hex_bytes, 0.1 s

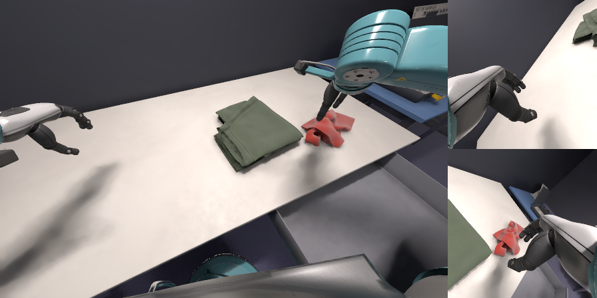R 289 262 345, 10 99 10, 70 -14 70, 57, tips 15 11 124, 21 83 125, 4 83 125. L -364 279 254, 1 97 26, -4 26 -97, 56, tips 15 -11 125, 22 -82 125, 4 -83 125. Base. Head -8 52. Camera 1262, 0 79 61, 100 0 0

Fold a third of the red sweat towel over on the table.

7D98BC83F811822805695800800800800800800800800800800800800800800800687800800800800800800800800800800800800800800
